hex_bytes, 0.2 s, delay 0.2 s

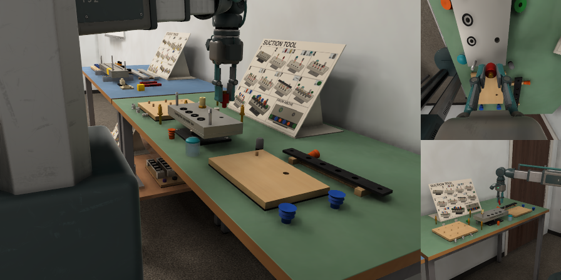R 40 167 865, 0 100 0, 90 0 44, 21. Base. Camera 1109, 1 32 95, 100 -2 0

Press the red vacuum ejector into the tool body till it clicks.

83981688D800800800E29800800800
